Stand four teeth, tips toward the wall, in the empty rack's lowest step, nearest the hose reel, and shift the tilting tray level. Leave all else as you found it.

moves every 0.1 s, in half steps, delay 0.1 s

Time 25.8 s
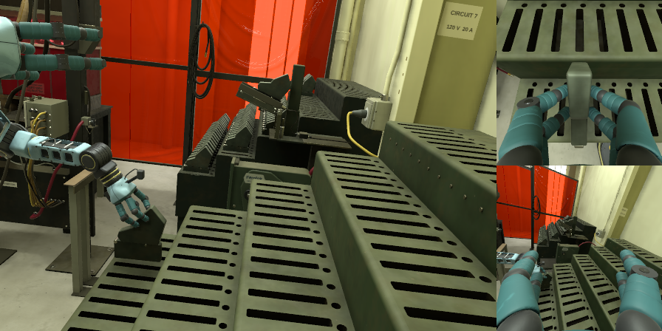C518 R434514385542507590589476460112t519434631i519566631m481566631r481434631e395579306 L435636502562578497494501400021t518518630i519481630m481481630r481519630e325589519

L494514495
L488506497
L484502497
L484500497
L488498497e501502498
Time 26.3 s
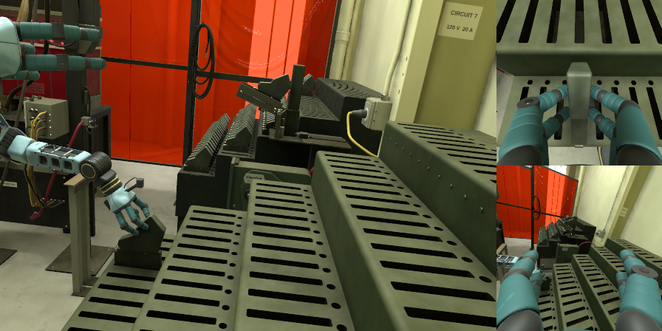C518 R434514385542507590589476460112t519434631i519566631m481566631r481434631e395579306 L434642502562578497494500400021t518518630i519481630m481481630r481519630e324591517

L491492496e504500500
Le505498503
Le503496504
Le505496504
Le505496504
Le505496503
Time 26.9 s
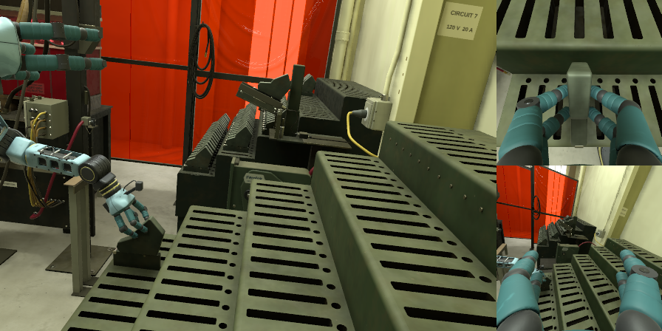C518 R434514385542507590589476460112t519434631i519566631m481566631r481434631e395579305 L434643502562578497494500400021t518518630i519481630m481481630r481519630e324592517

Le505496503
L493484497e505496503
L495490496e506498501
L497496496e514502498
L500502496502500501500e517506497
L502504496501500503500e520508496
L502502496e520508496
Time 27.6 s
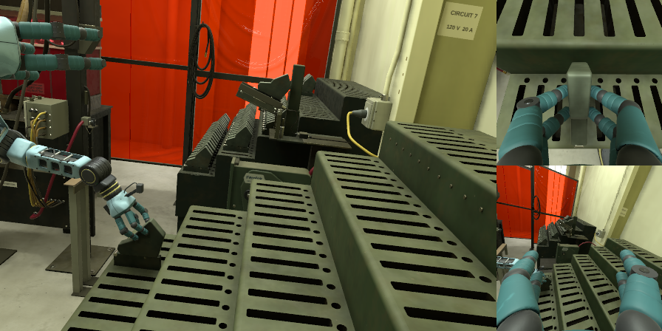C518 R434514385542507590589476460112t519434631i519566631m481566631r481434631e395579306 L435646502562579497494500400021t518518630i519481630m481481630r481519630e325593516

L502514496t500478490i500533482m500533482r500467482e515504496
L499504497500500500500t500492498i500512496m500512496r500488496e511500501
Lt500501500i500499500m500499500r500501500e505498503
L495496497t500503500i500497500m500497500r500503500
L494494499t500504500i500496500m500496500r500504500
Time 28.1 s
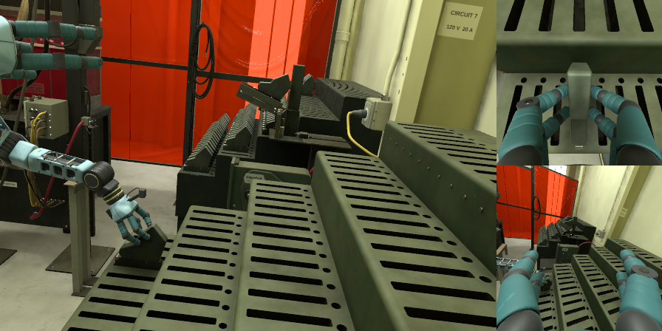C518 R433514384542507590589476460112t519434631i519566631m481566631r481434631e395579306 L436648502561579497494500400025t518520630i519479631m481479631r481520631e327594515

L483484498
L470470501
L456452503t500501500i500498500m500498500r500502500
L451438510t500502500r500502500
L459438538501500503500r500502500
